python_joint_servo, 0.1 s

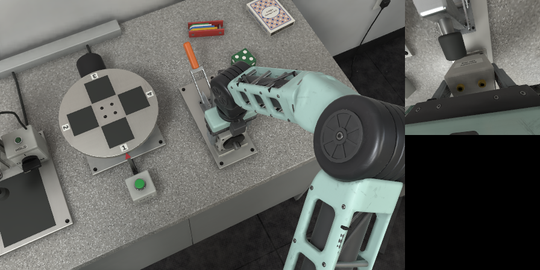R joints 3 50 39 102 -44 44 14, 687 90 63, -1 0 -100, 71 -71 0, 80. Torso joints 779. Camera 292 11 949, 38 14 -91, 34 -94 0
arm.servo_j([0.059, 0.875, 0.683, 1.785, -0.766, 0.774, 0.242])
arm.gripper.move(0.080)
torso.move(0.779)

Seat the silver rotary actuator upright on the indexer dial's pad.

arm.servo_j([0.077, 0.813, 0.725, 1.790, -0.716, 0.825, 0.220])
arm.gripper.move(0.070)
